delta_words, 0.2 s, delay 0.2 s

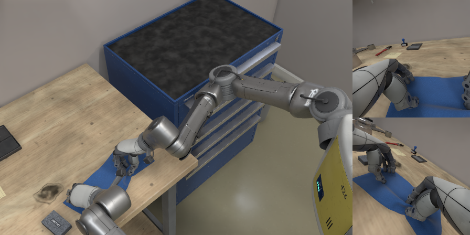R -160 1045 665, -9 98 -18, -94 -2 34, 6, tips 16 38 134, 25 58 136, 6 61 135, -12 59 132. L -265 1043 576, -2 91 42, 98 10 -17, 43, tips 14 -21 134, 25 -80 135, 7 -81 135, -12 -80 132. Camera 1964, 1 76 65, 100 -1 0

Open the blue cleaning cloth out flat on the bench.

R down 2 tipaway 0 close 6t501507500i500493499m500492500r500492500 L down 3 tipaway 0 open 1t500501500i500500500m501500500r499500500
